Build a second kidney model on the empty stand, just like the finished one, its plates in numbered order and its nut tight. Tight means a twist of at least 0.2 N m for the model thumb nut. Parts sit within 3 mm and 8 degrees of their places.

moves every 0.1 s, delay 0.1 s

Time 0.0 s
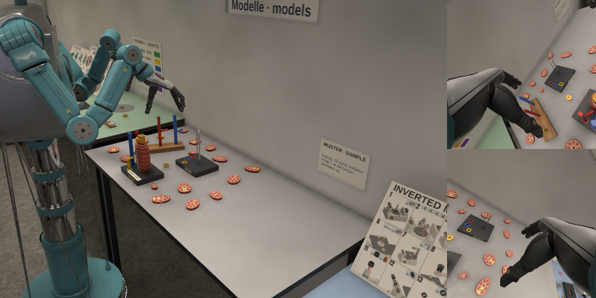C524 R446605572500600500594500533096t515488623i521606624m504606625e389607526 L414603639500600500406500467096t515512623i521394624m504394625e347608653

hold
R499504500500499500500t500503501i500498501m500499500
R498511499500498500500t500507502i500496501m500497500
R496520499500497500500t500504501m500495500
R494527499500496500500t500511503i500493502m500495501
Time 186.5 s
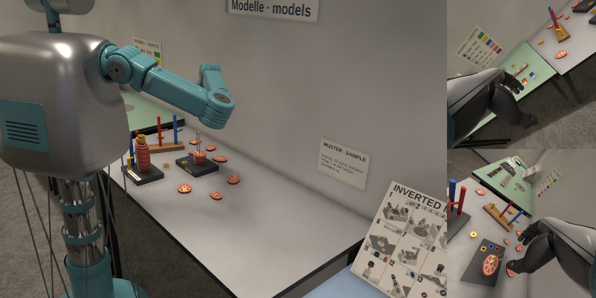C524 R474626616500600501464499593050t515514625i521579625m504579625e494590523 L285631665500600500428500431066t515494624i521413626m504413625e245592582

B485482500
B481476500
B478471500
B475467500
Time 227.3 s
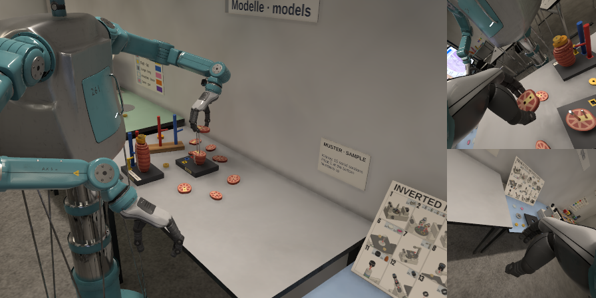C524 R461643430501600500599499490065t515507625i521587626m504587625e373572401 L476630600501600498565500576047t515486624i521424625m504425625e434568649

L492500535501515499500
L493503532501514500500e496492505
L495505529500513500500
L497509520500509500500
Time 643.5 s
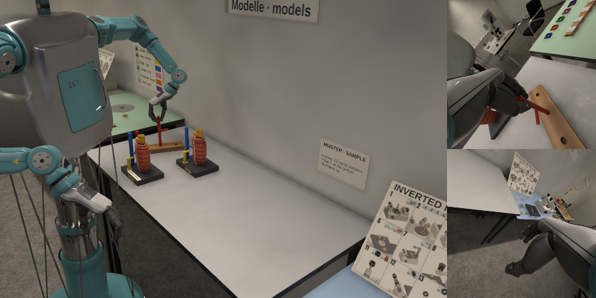C524 R423644446501600500597499475065t515507625i521587626m504587625e328586438 L424648668500600500593500535007t515464624i521442625m504443625e402550687

hold
hold
hold
L500498500
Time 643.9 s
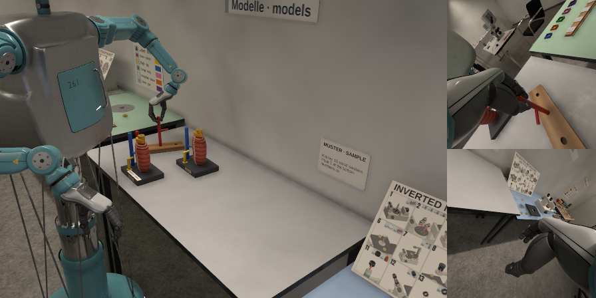C524 R423644446501600500597499475065t515507625i521587626m504587625e328586438 L424648668500600500594500535006t515464625i521442626m504443626e402550687

L500497500
L500495500
L500493500
L500491500
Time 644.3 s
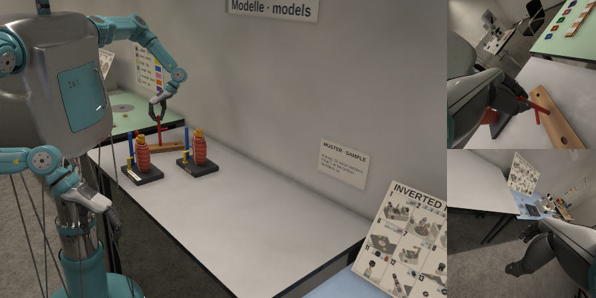C524 R423644446501600500597499475065t515507625i521587626m504587625e328586438 L424647668500600500593500536006t516464625i521442626m504443626e401549687

L500491500
L499490500t500491497i500505498
L499490500t500492497
L500491499
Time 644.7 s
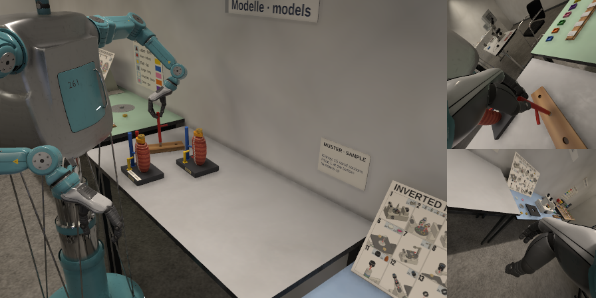C524 R423644446501600500597499475065t515507625i521587626m504587625e328586438 L423642668500600500594500535006t515464624i521442625m504443626e398548688

L500491500
L500493500
L500495500
L500497500
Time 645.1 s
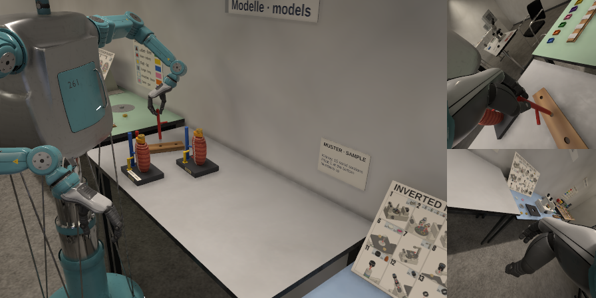C524 R423644446501600500597499475065t515507625i521587626m504587625e328586438 L423639668500600500593500535006t515464624i521443625m504443626e396547688

L500498500
hold
hold
hold
L503500498500502500500
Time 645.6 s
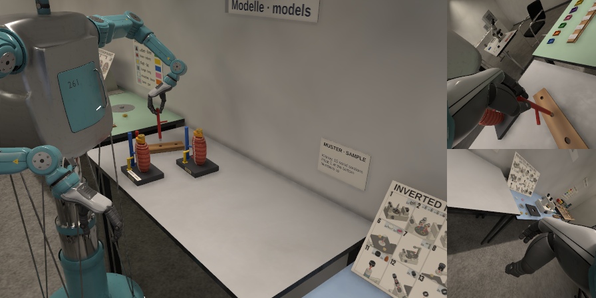C524 R423644446501600500597499475065t515507625i521587626m504587625e328586438 L423639668500600500593500535006t515464624i521443625m504443626e396547688

L506500497500504500500
L509500496500507500500
L511500495500510500500
L512501493500512500500
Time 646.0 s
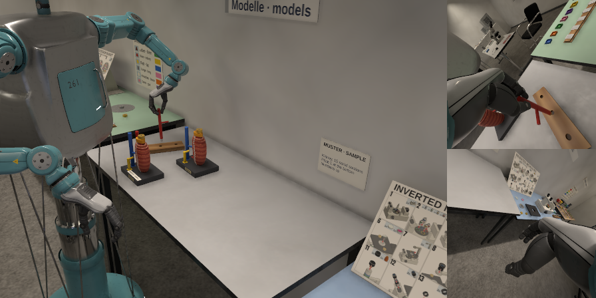C524 R423644446501600500597499475065t515507625i521587626m504587625e328586438 L426639667500600500596500528006t515464624i521443625m504443626e400548687

L514501491500513500500
L515501490500513501500
L515501491500513501500
L515501491500513500500
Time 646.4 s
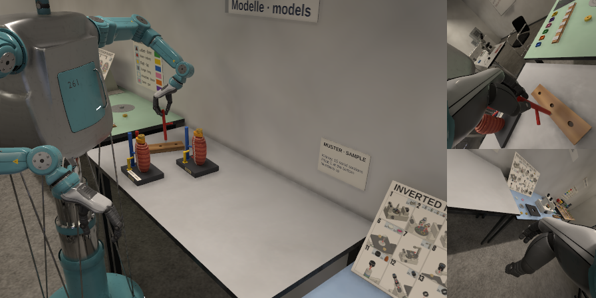C524 R423644446501600500597499475065t515507625i521587626m504587625e328586438 L432639663499600500600501510006t515464624i521443625m504443626e407551685

L515500492500513500500
L514500492500513500500e517501492
L514500492500514500500
L515500491499514500500
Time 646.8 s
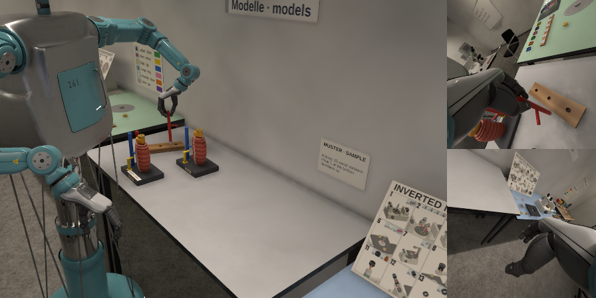C524 R423643446501600500597499475065t515507625i521587626m504587625e328585438 L438639660499600499599501490006t515464624i521443625m504443626e414552681

L515501491500513500500
L515500491500513500500
L514499491500513500500
L515499491500513500500
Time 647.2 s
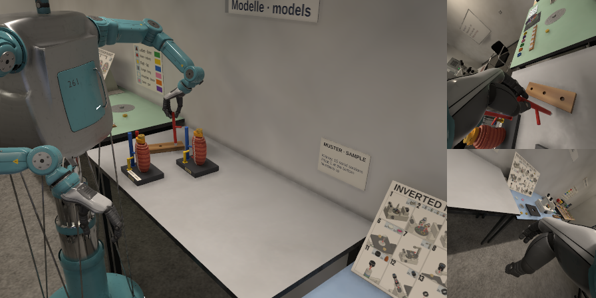C524 R423644446501600500597499475065t515507625i521587626m504587625e328585438 L444639656499600499596501470006t515464624i521443625m504443626e420554677

L515500491500514500500
L515501490500514501500
L515501490500513501500e516500488
L515501490500513500500
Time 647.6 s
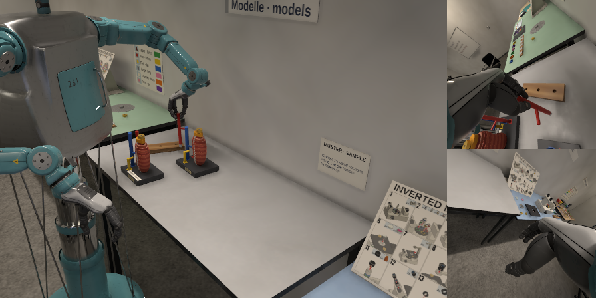C524 R423644446501600500597499475065t515507625i521587626m504587625e328585438 L450639653498600499589502454006t515464624i521443625m504443626e425555674

L515500491500513500500
L514500491500514500500
L514501491500514500500
L513500490500512500500
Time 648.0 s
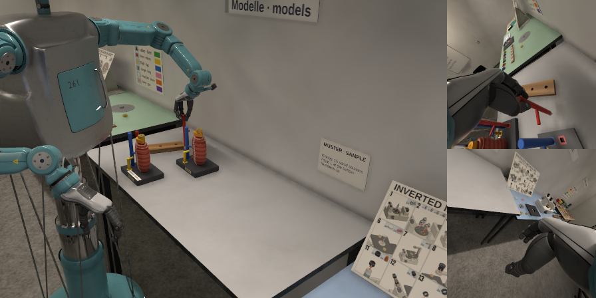C524 R423643446501600500597499475065t515507625i521587626m504587625e328586437 L457640648497600500576502435006t515464624i521443625m504443626e432555668

L513500489500511500500
L511500487500511500500
L509501486500510500500
L508501486500508500500
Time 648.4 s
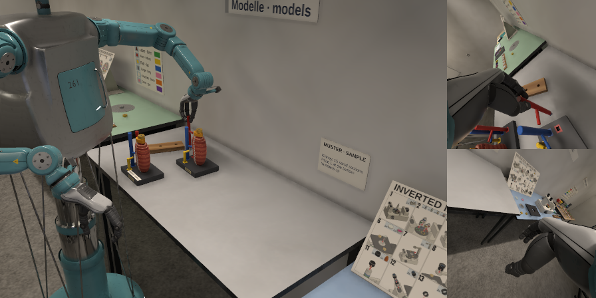C524 R423644446501600500597499475065t515507625i521587626m504587625e328586437 L462640643497600500564502424006t515464624i521443625m504443626e436556663

L508502487500506500500
L507502489500505500500
L506502490500505500500
L504502492
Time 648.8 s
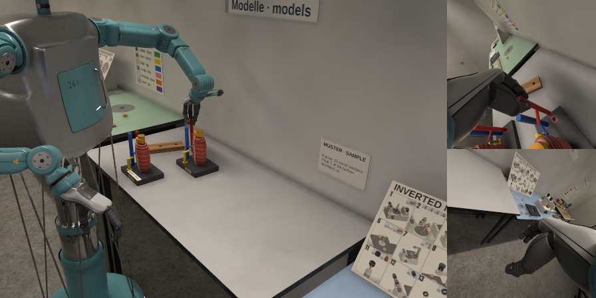C524 R423644446501600500597499475065t515507625i521587626m504587625e328586438 L465641638497600501557503418006t515464624i521443625m504443626e439557659

L503502494500502499500
L502502496
L501502498500501500500
L500502499
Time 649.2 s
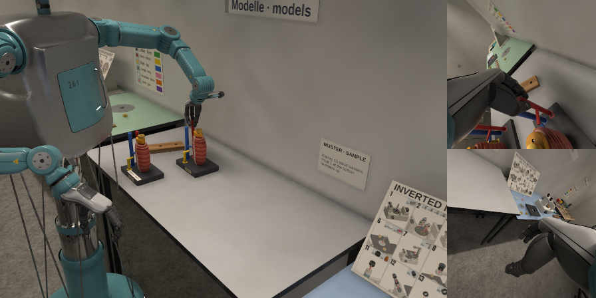C524 R423644446501600500597499475065t515507625i521587626m504587625e328586438 L466642636497600501555502416006t515464624i521443625m504443626e440558657

hold
hold
hold
Lt500493498m500504498
L500501500
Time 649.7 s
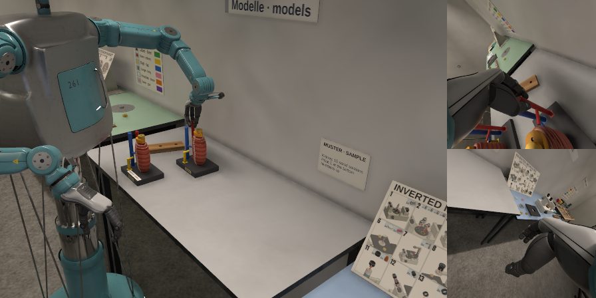C524 R423644446501600500597499475065t515507625i521587626m504587625e328586438 L466642635497600501554502416006t515464624i521443625m504443626e441558657

L499502500
L499502500
L499502499
L500502499
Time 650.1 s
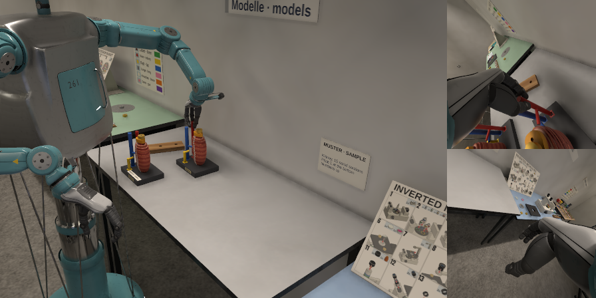C524 R423644446501600500597499475065t515507625i521587626m504587625e328586438 L466643635497600501554502416006t515464624i521443625m504443626e441558657

L500502500
L500502500
hold
hold
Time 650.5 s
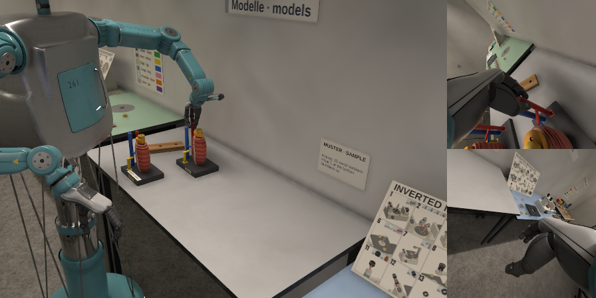C524 R423644446501600500597499475065t515507625i521587626m504587625e328586438 L466644635497600501554502416006t515464624i521443625m504443626e441559656

hold
L500501500
hold
hold
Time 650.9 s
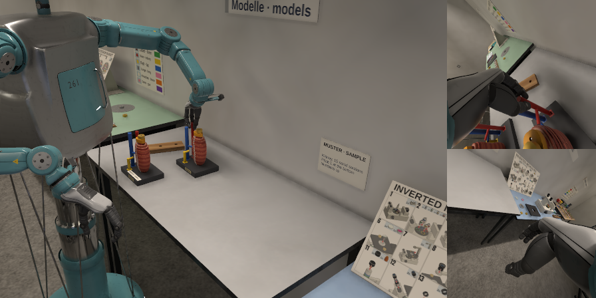C524 R423644446501600500597499475065t515507625i521587626m504587625e328586438 L466644635497600501555502416006t515464624i521443625m504443626e441559656

L500501501
hold
L501501501
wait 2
L500501500t499492497m501504498
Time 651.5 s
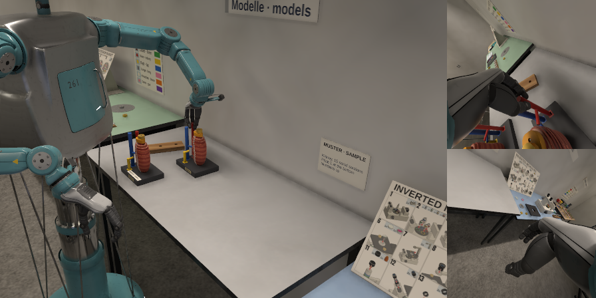C524 R423644446501600500597499475065t515507625i521587626m504587625e328586438 L466644636497600501555502416006t515464624i521443625m504444625e441559656

Lt499491497i499505498
Lt500490497i499506498
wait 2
L500500500
L500499500
L500498500t500491497i500505498
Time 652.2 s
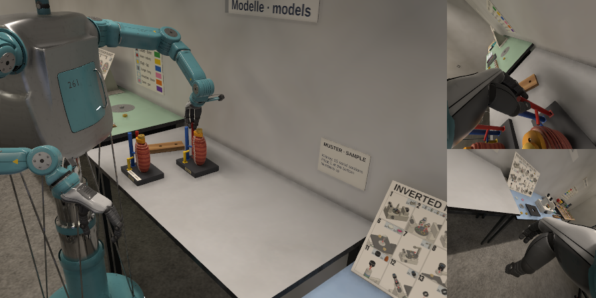C524 R423644446501600500597499475065t515507625i521587626m504587625e328586438 L466644636497600501554502416006t515464624i521443625m504443625e441559656

L500497500t499493498i500504498
hold
L500498500i500504499
Lm500504499
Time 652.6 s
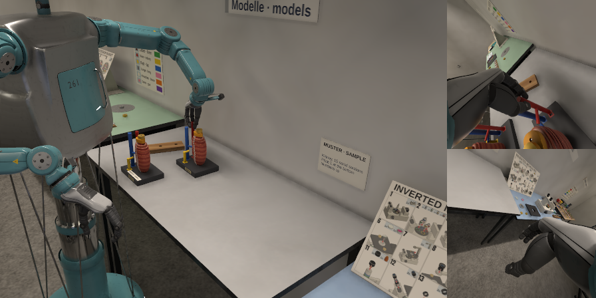C524 R423644446501600500597499475065t515507625i521587626m504587625e328586438 L466643636497600501554502416006t515464624i521443625m504443625e441559657

hold
hold
L499500500t501492498m500504498
L499501500499499500500
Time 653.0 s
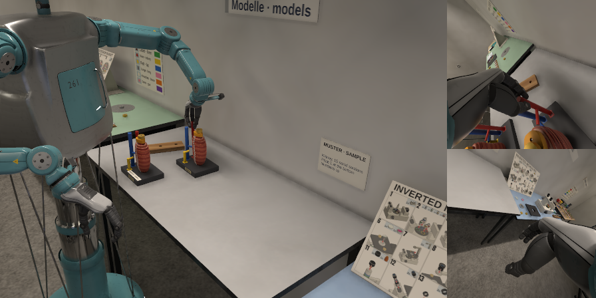C524 R423644446501600500597499475065t515507625i521587626m504587625e328586437 L466643636497600501554502416006t514464624i521443625m504443626e441559657

L500501501499498500500t501491498
L500501501499498500500i499505498
L500500500499498500500
L500500500
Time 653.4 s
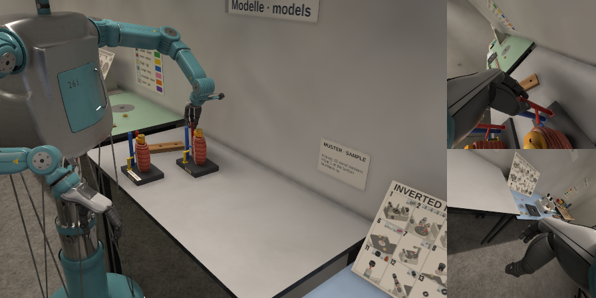C524 R423644446501600500597499475065t515507625i521587626m504587625e328586437 L466643636497600499557501418006t515464625i521443625m504443626e440559657

L500500500499499500500t500493498i500504499m501504498
L500500500499499500500
hold
hold
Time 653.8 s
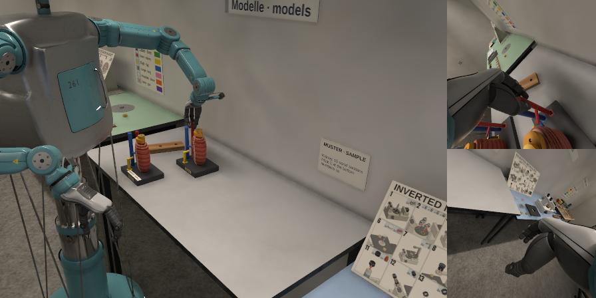C524 R423644446501600500597499475065t515507625i521587626m504587625e328586438 L466643636497600498558500418006t515464625i522443625m504443626e440559658

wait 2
L501500499500501500500t501492497
hold
L501500499500501500500
L501500499
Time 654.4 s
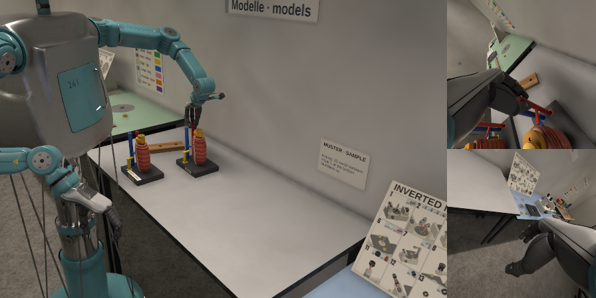C524 R423644446501600500597499475065t515507625i521587626m504587625e328586438 L466643635497600498557500418006t515464624i522443625m504443626e440559657

hold
hold
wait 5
Li499505498
hold
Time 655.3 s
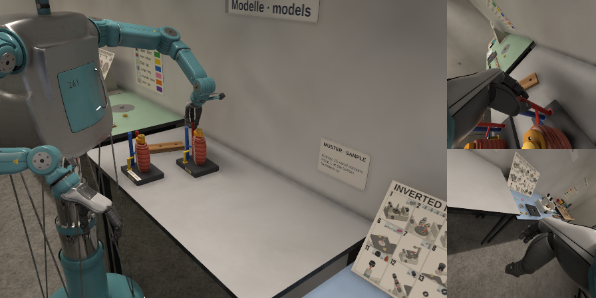C524 R423644446501600500597499475065t515507625i521587626m504587625e328586438 L467643635497600498557500418006t515464624i521443625m504443626e440559657

hold
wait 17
L500501500500501500500
hold
L499500500501501500500
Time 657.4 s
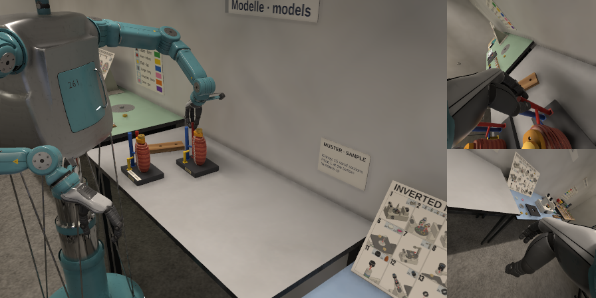C524 R423644446501600500597499475065t515507625i521587626m504587625e328586438 L467644635497600498556500417006t515464624i521443625m504443626e440559657

hold
L499500500501501500500
L500500501501501500500
L500500501501501500500
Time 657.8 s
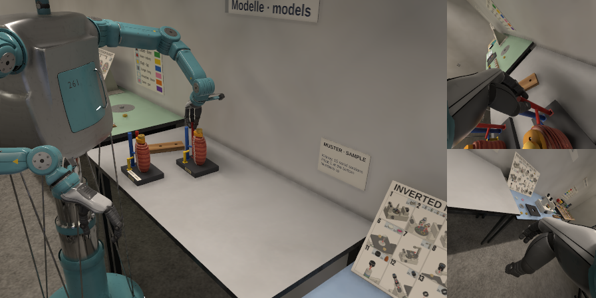C524 R423644446501600500597499475065t515507625i521587626m504587625e328586438 L466644635497600500555501417006t515464624i521443625m504443626e440559657

hold
L500500500500501500500
hold
hold
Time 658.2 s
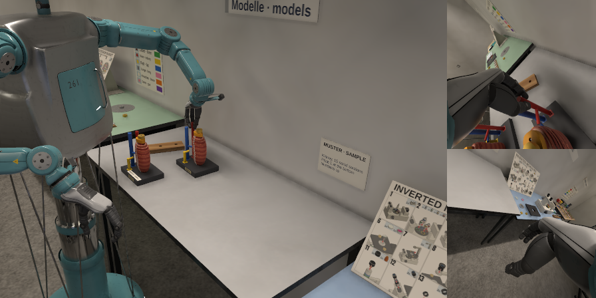C524 R423644446501600500597499475065t515507625i521587626m504587625e328586438 L466644635497600500554502416006t515464624i521443625m504443626e440559657

hold
hold
L499499500
hold
L500500500
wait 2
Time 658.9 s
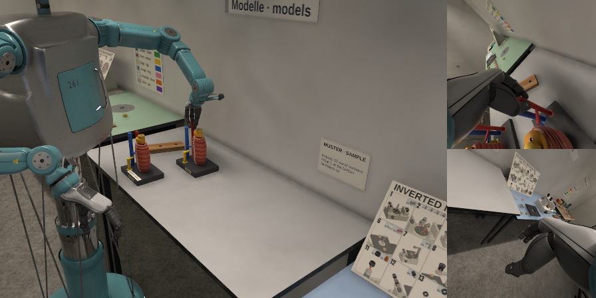C524 R423644446501600500597499475065t515507625i521587626m504587625e328586438 L466644636497600500554502416006t515464624i521443625m504443626e440559657

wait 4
L501500501
hold
hold
L500500500500499500500t500493498i499504499
hold
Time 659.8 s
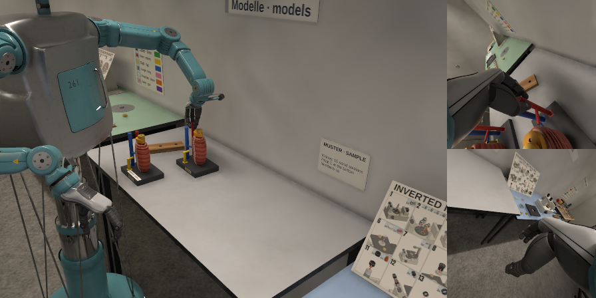C524 R423644446501600500597499475065t515507625i521587626m504587625e328586438 L467644636497600500554502416006t515464624i521443625m504443626e440559657

hold
hold
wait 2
L500501499
hold
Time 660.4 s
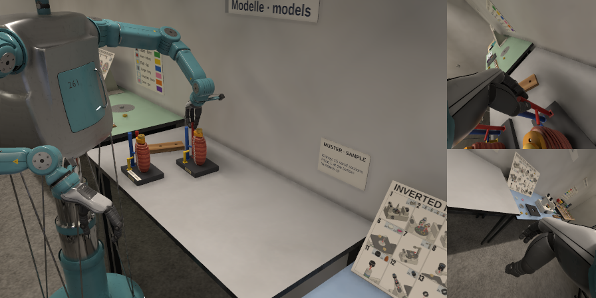C524 R423644446501600500597499475065t515507625i521587626m504587625e328586438 L467644636497600500555502416006t515464624i520443625m504443626e440559657

L500501500
hold
L500501500
L500502500
hold
L500503500t500491497
Lt500490497i500505498
L500504500t500489497i500506498
hold
Lt500490497m500504498
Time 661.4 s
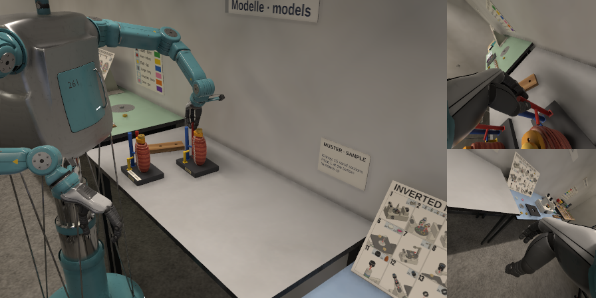C524 R423644446501600500597499475065t515507625i521587626m504587625e328586438 L467644636497600500555502416005t515463624i521443625m504443625e441559656

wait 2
L500503500
L499501500
L499500500
L500500500
L500499500
Lt500493498i500504498m501504499
L500498500
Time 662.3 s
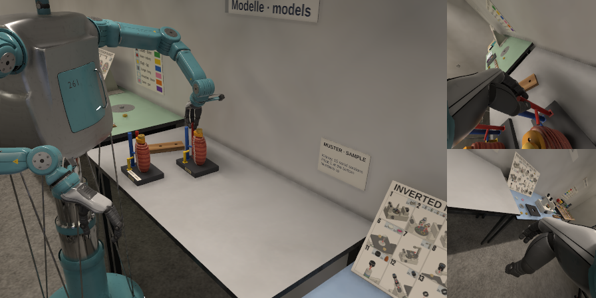C524 R423644446501600500597499475065t515507625i521587626m504587625e328586437 L467644636497600500555502416005t515463624i521443625m504443625e440559657

hold
L500498500i499504499
hold
hold
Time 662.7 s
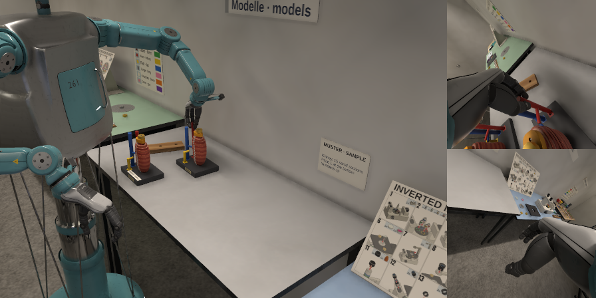C524 R423644446501600500597499475065t515507625i521587626m504587625e328586437 L467643636497600500555502416006t515464624i521443625m505443626e440559657

L500499501
hold
hold
hold
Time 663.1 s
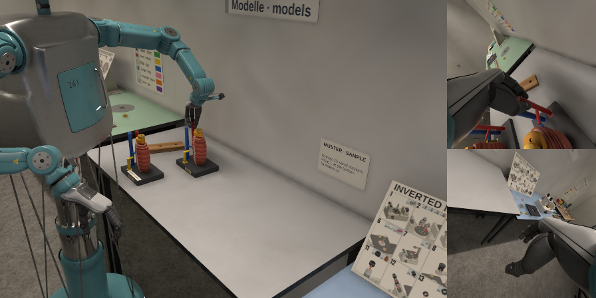C524 R423644446501600500597499475065t515507625i521587626m504587625e328586437 L467643636497600500555502416006t515464624i521443625m505443626e440559657

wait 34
L499500499
hold
L499500500
hold
hold
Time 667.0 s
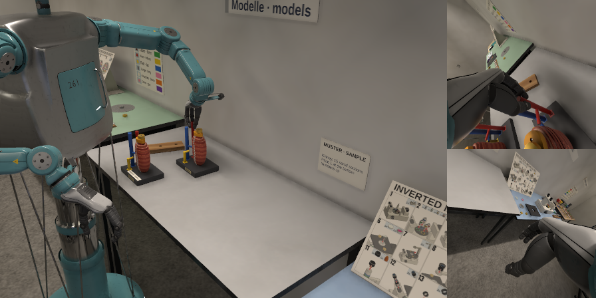C524 R423644446501600500597499475065t515507625i521587626m504587625e328586438 L466643636497600500555502416006t515464624i521443625m505443626e440559657

hold
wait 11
L500501500
L500501499
L500501499
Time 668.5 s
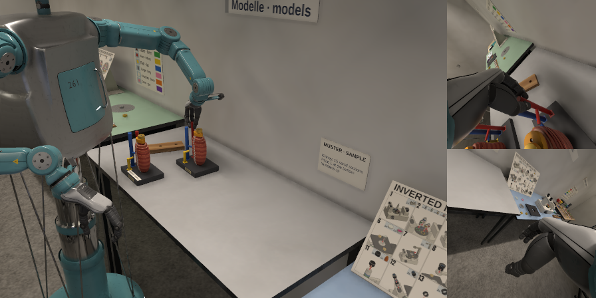C524 R423644446501600500597499475065t515507625i521587626m504587625e328586438 L466643636497600500555502416006t515464624i521443625m505443626e440559657

hold
L499501500
hold
L500501500
hold
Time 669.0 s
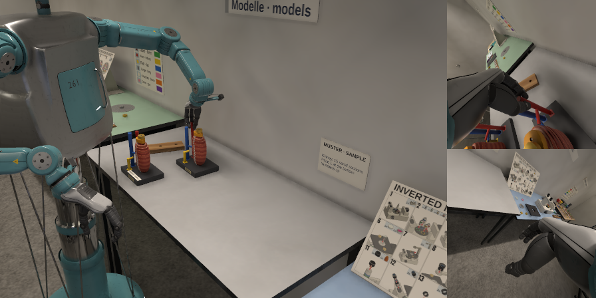C524 R423644446501600500597499475065t515507625i521587626m504587625e328586438 L466644635497600500555502416006t515464624i521443625m505443626e440559657

hold
L500501500
hold
L500501500
L500501499
